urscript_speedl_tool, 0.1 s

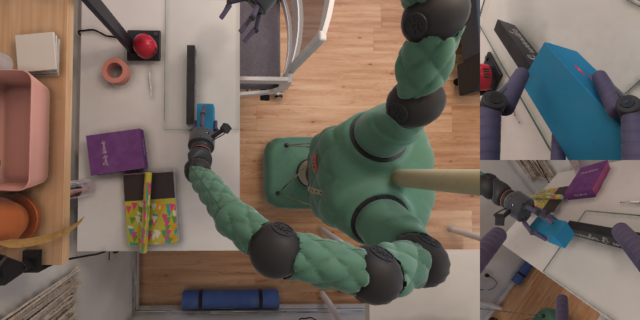R -1 775 412, -64 25 -73, -76 -1 65, 102. L -106 912 173, 1 66 75, 86 37 -34, 68. Camera 1761, 2 100 3, 100 -2 0

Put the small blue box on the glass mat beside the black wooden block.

speedl(in_tool([0.000, 0.000, 0.000, 0.00, 0.00, 0.00]), a=5) # right
rq_move(0) # right
speedl(in_tool([0.135, -0.064, 0.173, 0.00, 0.00, 0.00]), a=5) # left
rq_move(108) # left
